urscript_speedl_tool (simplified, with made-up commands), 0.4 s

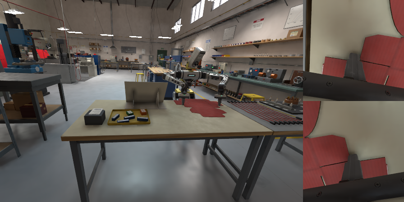R 373 470 1321, 1 99 -16, -100 0 -6, 0. L 795 470 1349, 1 99 -17, -100 0 -7, 0. Base. Camera 485, 1 32 95, 100 -5 0

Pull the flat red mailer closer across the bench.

right: speedl(in_tool([-0.080, -0.048, -0.013, 0.01, -0.02, -0.06]), a=5)
right: rq_move(255)
left: speedl(in_tool([-0.106, -0.049, -0.017, 0.01, -0.02, -0.06]), a=5)
left: rq_move(255)
set_base([0.000, 0.000, 0.000])
